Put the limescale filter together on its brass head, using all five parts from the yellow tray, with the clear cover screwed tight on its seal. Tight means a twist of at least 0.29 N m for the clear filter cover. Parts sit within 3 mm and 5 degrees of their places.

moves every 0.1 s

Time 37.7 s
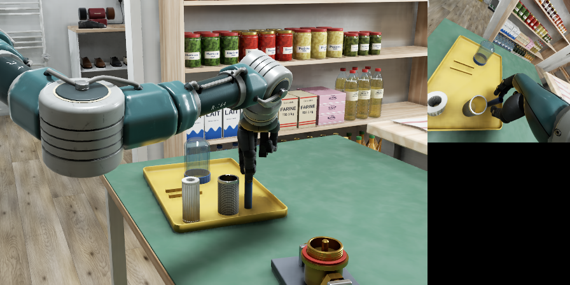C517 R515586471499600500503500600024t515528624i523566625m506566625r490540566l479539560e460541390

R499499501i500496500m500496500
Rt500504500i500495500m500496500
Ri500495500m500496500
Rt500504500i500495500m500496500
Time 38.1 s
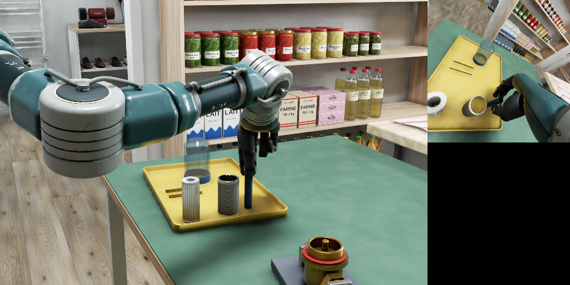C517 R515586471499600500503500600014t515532624i523560625m506561625r490540566l479539560e460542391

Rt500504500i500495500m500496500
Rt500504500i500495500m500496500
Rt500499500i500499500m500495500
Rt500501500i500498500m500499500
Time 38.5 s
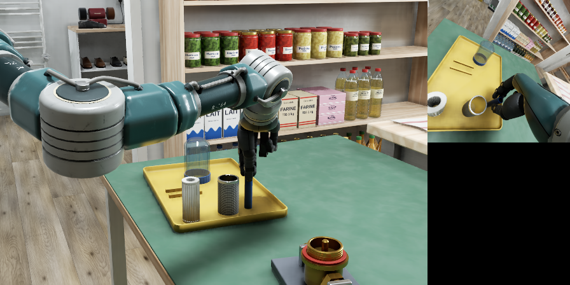C517 R515586471499600500503500600010t515532625i524557626m506557626r490540566l479539560e460542391

R499500500t501507498i499497499m500499499r500500499l500500499
Rt501512496i499495498m500498498r500500497l500500497
Rt501510497l501500497
Rr500500497
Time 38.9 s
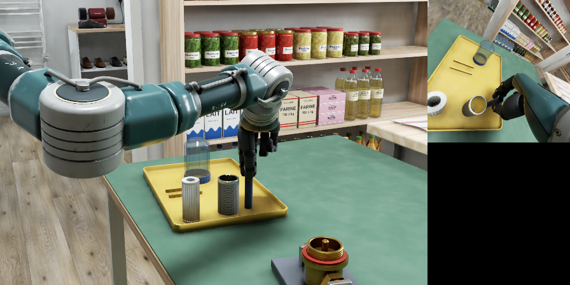C517 R516586471499600500503500600007t515535624i524557626m507558625r490540564l479539557e460542391

R498496499r500500497l501501498
R498492498l500500498
R500486494500502500500r500500497l500500498
R503482487500506500500i499494498m499496499r500500497l500500498
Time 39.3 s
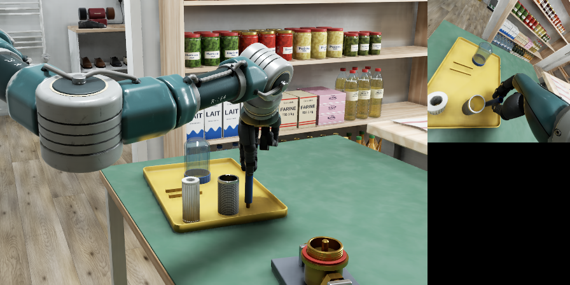C517 R516582470499600501505499600008t515535624i524557626m507558625r490540560l479540554e459540390

R506479478500511500500l500501498
R508478470500515500500t501509497r500501498l500501498
R510479466500517500500m500497498r500501498l500501498
R511480464500519500500e482435490
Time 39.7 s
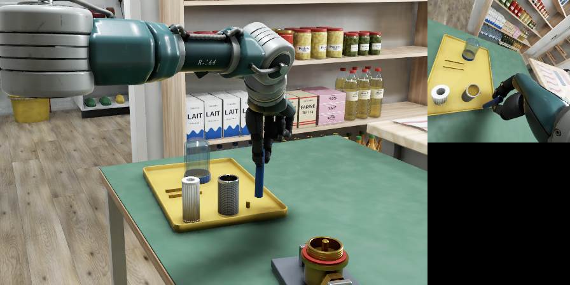C517 R520574456499600500527500596007t515535624i524557625m506557625r490541557l478541552e454518383

R511484462500519500500t501509497r500501499l500501499
R509487462500519499500
R509489461499519499500t501510498m500496499r499501499
R510488460499518500500i498494498r499501499
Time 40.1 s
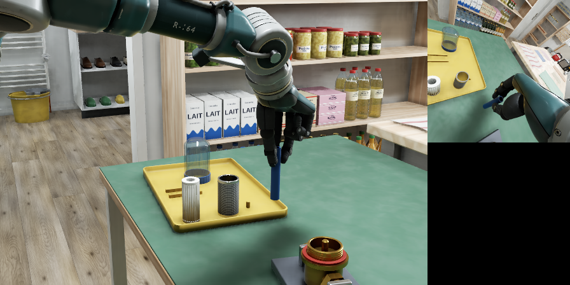C517 R525568439500600500553500585007t515535624i524557625m506558625r490542556l478542551e445500380

R511488459500518500500t502510497m500496498r500501499
R511489459500519500500i498493498r500502499e488483498
R510489458500519500500
R510490456499518500500
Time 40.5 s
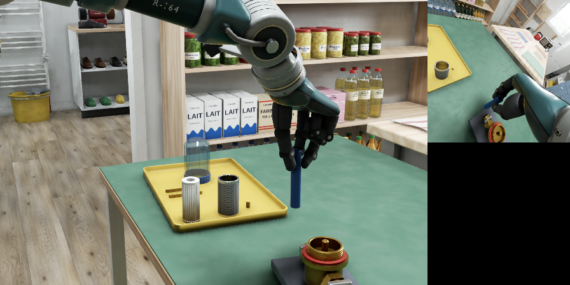C517 R530564421500600501574500567007t515535624i523557626m506557624r490543556l478542551e440492379

R511492456499518500500
R512493458500518500500e497493503
R512496463500517500500
R509500470499514500500
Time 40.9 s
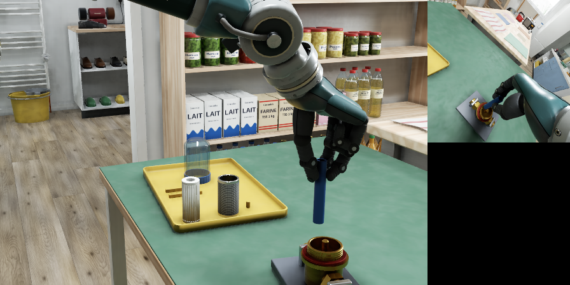C517 R536562404499600501589500545007t515535624i523557626m506557624r490543556l478542551e437488380

R506503479499509499500
R503505488499504499500
R500506495
hold
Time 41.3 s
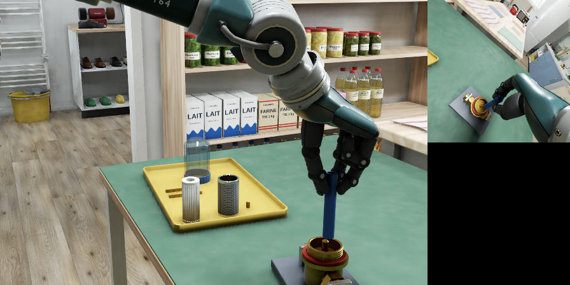C517 R537564399500600500592500540007t515535624i523557626m506557624r490543556l478542551e438489380

hold
hold
hold
R499499500
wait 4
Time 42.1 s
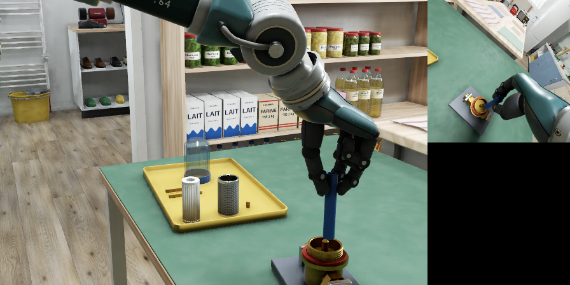C517 R537564399500600500591500540007t515535624i523557626m506557624r490543556l478542551e438489380

R498501502503500500500
R497502503505500499500
R497503503505500499500
R497502503504500500500
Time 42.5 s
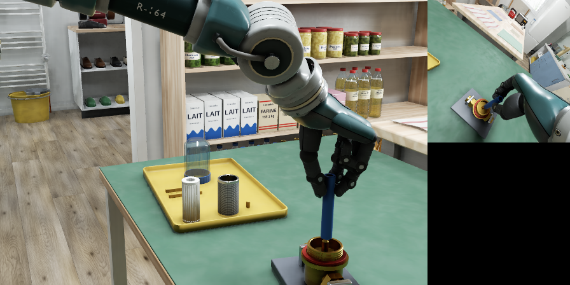C517 R537565400501600506591497540007t515535624i523557626m506557624r490543556l478542551e437491378

hold
hold
Rt501510497i499492497m500497499
hold
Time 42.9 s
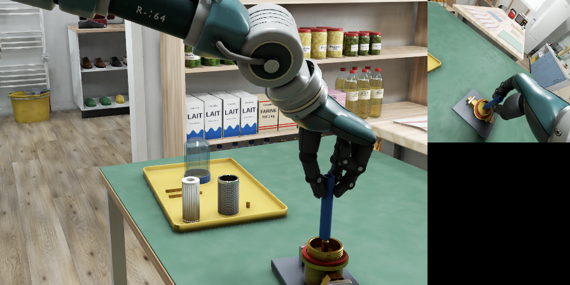C517 R536565400500600507591497540007t515535624i524556626m506557625r490543556l478542551e437492378

hold
hold
hold
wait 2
R498500501500500499500
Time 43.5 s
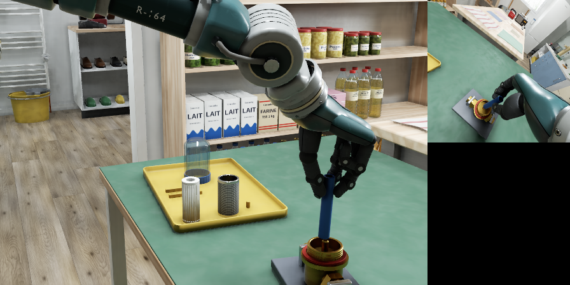C517 R536565400501600507591497540007t514535624i524556626m506558625r490543556l478542551e437492378

R499501500499500498500
R499502500498500498500
R499503500498500498500
R499504501
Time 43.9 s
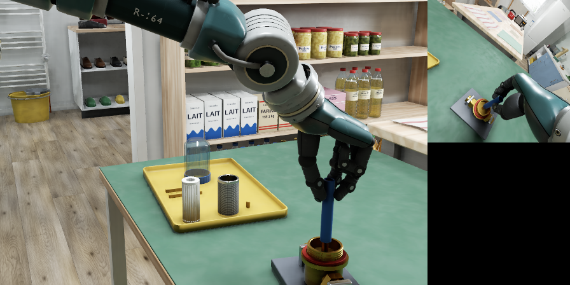C517 R537567400503600505591495540007t514535624i524556626m506558625r490543556l478542551e436492378

R500505501
R499506501
R498506500
R498505501
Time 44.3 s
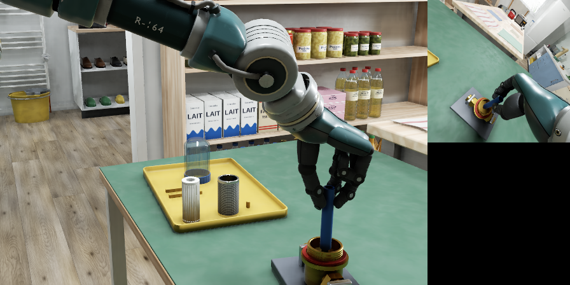C517 R537570400503600505591495540007t514535624i524556626m506558625r490543556l478542551e437493378

R499504501
R499504501
R499505501
R498505501t503510497
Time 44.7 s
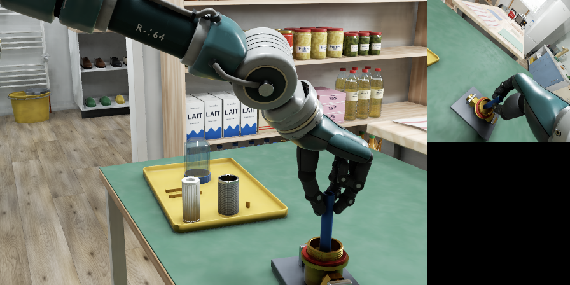C517 R537571400503600505591495540007t514535624i524556626m506558625r490543556l478542551e438494377

hold
hold
R499501501
hold
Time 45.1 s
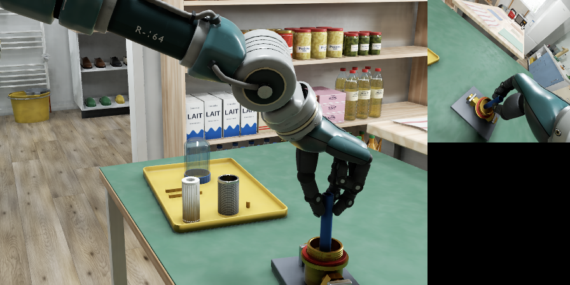C517 R537572400504600505591495540006t515535624i524556626m506558625r490543556l478542551e438494377

Rt502508498i498494498m500497499
Rt501503499i499498499m500499500
R499500500t500499500i500501500m500501500
Rt500499500m500501500
R499499501t500499500i500502500m500502500
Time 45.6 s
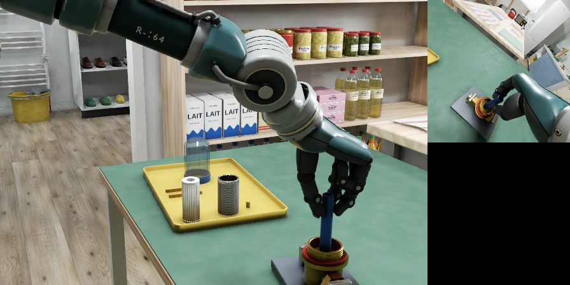C517 R537572400503600505591495540010t514533624i524558626m506559625r490543556l478542551e438494377

R499494502t500498500i500502500m500503500
R497488503t500495500i500506500m500506500r500499501l500500501
R491483510500497500500t501490500i500512500m500511500r500498504l501498503e496490501
R484480519499492500500t501499500i500503500m500501500r500499503l500499503
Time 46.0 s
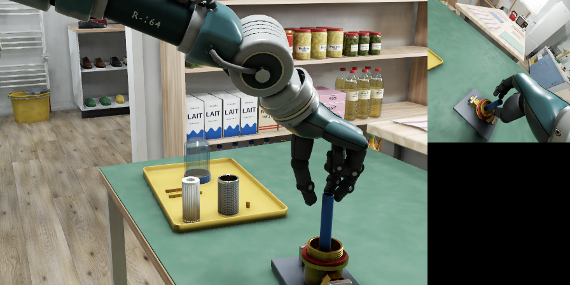C517 R534567403503600505590495543025t515526624i524567626m506567625r490542558l478541553e436491378

R476485528499487500500t501496500i500505500m500503500r500498506l501498505
R470494534499484500500t500493500i500507499m500507500r500499504l500499503
R467501537499482500500t500487500i500513499m500513500r500500504l500500503
R467504538499482500500i500510500r500500502l500500502e493503496
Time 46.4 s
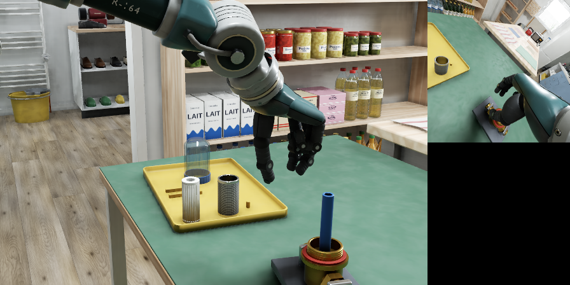C517 R522565417502600504577496564043t515518624i524576625m506576625r490541563l478540557e431489376

R468507538499482501500r500500502
R468508539499482501500m500502500r500500502l500500501
R468509540500482501500r500500502l500500501e502506498
R467511539500482500500
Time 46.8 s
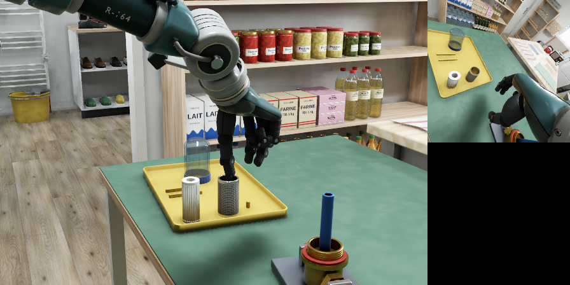C517 R508569434501600503557497582050t515514624i524579625m506579625r490541566l478540559e430489376

R467512538499482500500
R467511537499482501500
R468511536499482501500e511508502
R470512535499483500500
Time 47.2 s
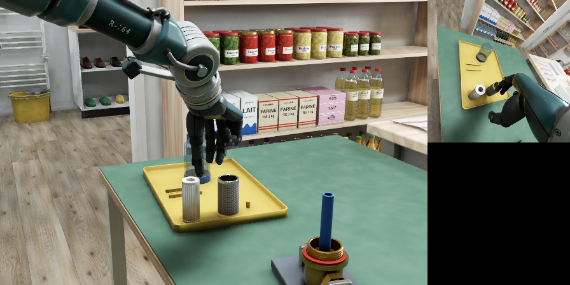C517 R495574449500600501533499594050t515514624i524579625m506579625r490541566l478540559e433492376

R476511529500486500500
R481509523500490500500
R488507515500494500500
R493506509500497501500
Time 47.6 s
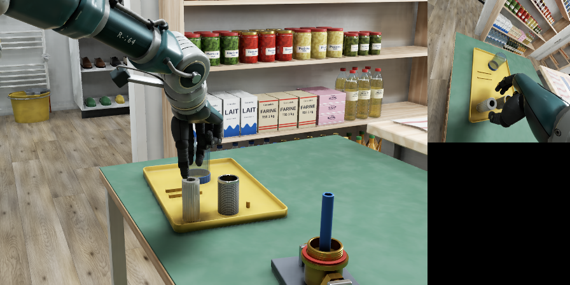C517 R488578458500600500520500598050t515514624i524579625m506579625r490541566l478540559e438495377

R497503504
R498501501
hold
hold
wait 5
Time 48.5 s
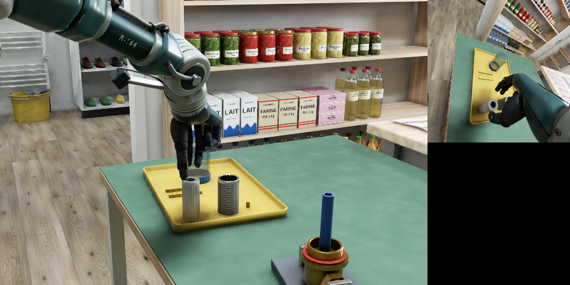C517 R488579458499600500520500598050t515514624i524579625m506579625r490541566l478540559e438496377

R500504499
R502509498
R502515498
R500519499t500503500i500497500m500498500
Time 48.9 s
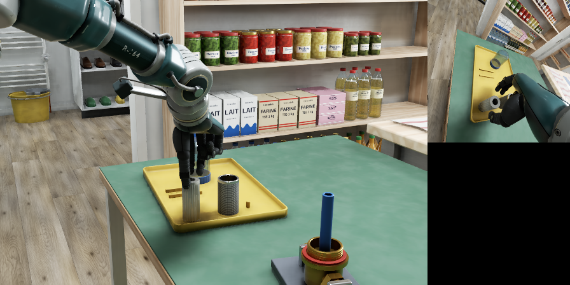C517 R489584457499600500520500598050t515514624i524579625m506579625r490541566l478540559e440498377

R498517501t500505500i500495500m500495500
R498511501t500505500i500495500
R499504501500499499500t500504500i500495500m500495500
R499501501t500504500i500495500m500496500
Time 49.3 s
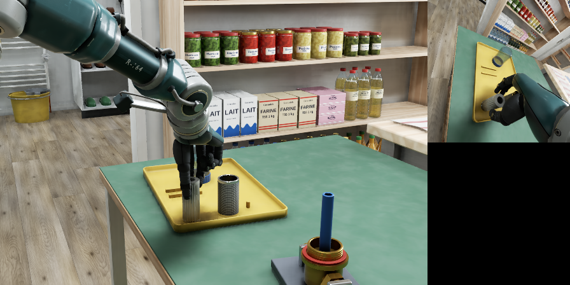C517 R489588458500600500519500598038t515520624i524572625m506573625r490541566l478540559e442500378

Rt500504500i500495500m500496500
Rt500504500i500495500m500496500
R499499500t500504500i500495500m500496500
Rt500504500i500495500m500496500
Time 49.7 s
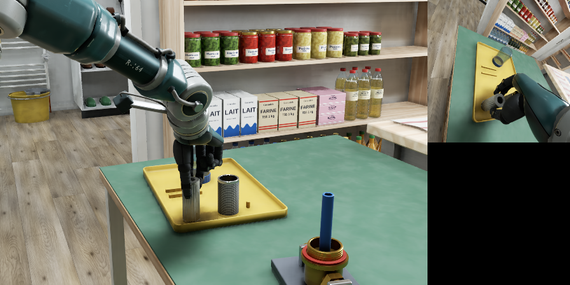C517 R489588457500600501519500598028t515524624i524567626m506568625r490541566l478540559e442500378

R499499500t500499500i500499500m500496500
Rm500496500
R499500500500501500500t500502500i499498500m500501500
Rt500509498i499495499m500499499r500500499
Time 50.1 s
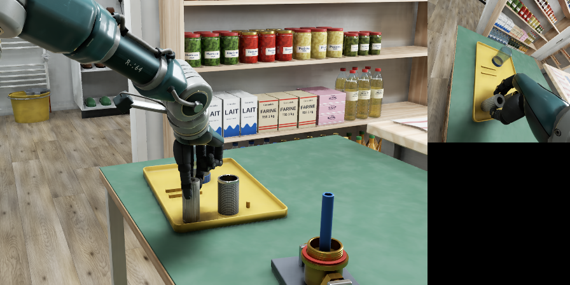C517 R489588457500600501520499598028t515522625i524566626m506566625r490541566l478540559e442500378

Rt501514497i499493498m500497498r500500497l501500498
Rt501516497i499492498m500494498
Rt502515497i499492498m500494498r500500497l501501497
Rr500500497
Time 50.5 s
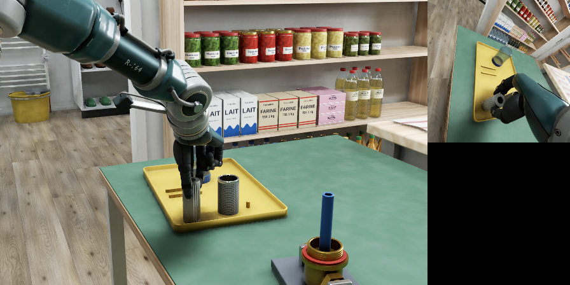C517 R489588457500600501520499598025t515526624i524565626m506566625r490541562l479540556e441500378

R499499501i499491497l500500498
Rr500500497l500500498
hold
Rr500501497l500501498
hold
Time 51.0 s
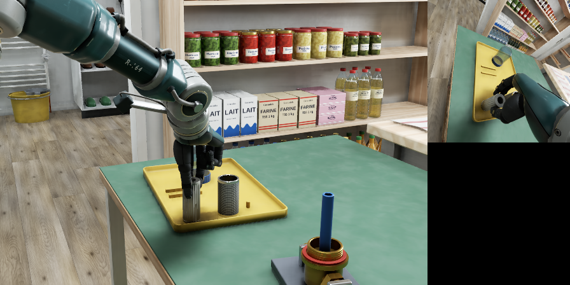C517 R489588457500600501520500598025t515525624i524565625m507566625r490541558l479541553e442500378

Ri498492498r500501498l500501498
R499497501
R500491500r500501498l500501498
R504483496500502500500e494490499
